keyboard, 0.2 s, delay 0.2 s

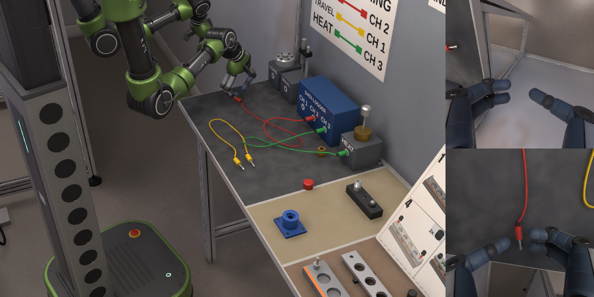R 32 951 1573, 0 100 0, -78 0 -63, 27, tips 0 -22 130, 12 21 130, -12 21 130. L -57 917 1788, 34 93 -11, -41 25 88, 26, tips 0 22 130, 12 -21 130, -12 -21 131. Base. Camera 989, -1 60 80, 100 2 0

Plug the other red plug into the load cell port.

R> d1 f12
